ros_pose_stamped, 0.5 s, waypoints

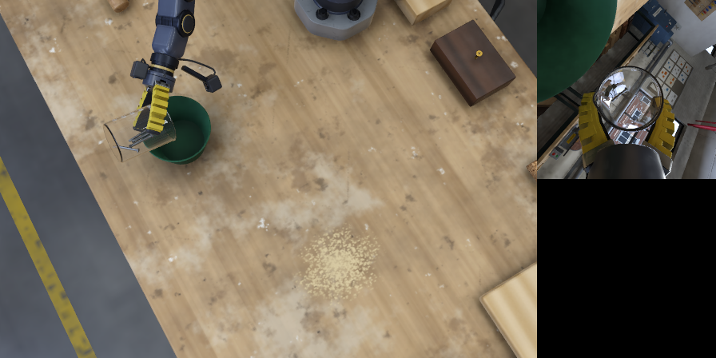R 389 -239 150, 97 -2 -24, 22 52 82, 66. Camera 639 35 1021, -24 -7 -97, -26 97 0
pose: {position: {x: 0.3885, y: -0.2391, z: 0.1495}, orientation: {x: 0.390, y: 0.686, z: 0.295, w: 0.539}}
gripper: {position: 0.0656}

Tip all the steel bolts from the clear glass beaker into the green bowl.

pose: {position: {x: 0.3845, y: -0.2319, z: 0.1555}, orientation: {x: 0.307, y: 0.692, z: 0.264, w: 0.597}}
gripper: {position: 0.0561}
